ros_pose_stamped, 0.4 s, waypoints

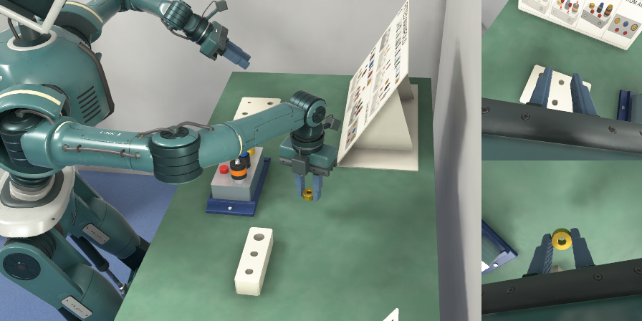R 581 -175 932, 1 0 -100, 84 -54 0, 27. L 469 274 1032, 76 -8 -64, -11 -99 0, 28. Base. Camera 460 -1264 1799, -1 82 -58, 100 -4 -8
right_pose: {position: {x: 0.5810, y: -0.1750, z: 0.9320}, orientation: {x: -0.879, y: -0.477, z: -0.003, w: 0.000}}
right_gripper: {position: 0.0268}
left_pose: {position: {x: 0.4692, y: 0.2742, z: 1.0318}, orientation: {x: 0.905, y: -0.049, z: 0.421, w: 0.021}}
left_gripper: {position: 0.0280}
base: {forward: 0.0000, left: 0.0000, turn_left: 0.000}

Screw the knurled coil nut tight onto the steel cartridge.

right_pose: {position: {x: 0.4921, y: -0.1266, z: 0.9925}, orientation: {x: -0.735, y: -0.678, z: 0.000, w: 0.001}}
right_gripper: {position: 0.0155}
left_pose: {position: {x: 0.4692, y: 0.2742, z: 1.0316}, orientation: {x: 0.905, y: -0.049, z: 0.421, w: 0.021}}
left_gripper: {position: 0.0275}
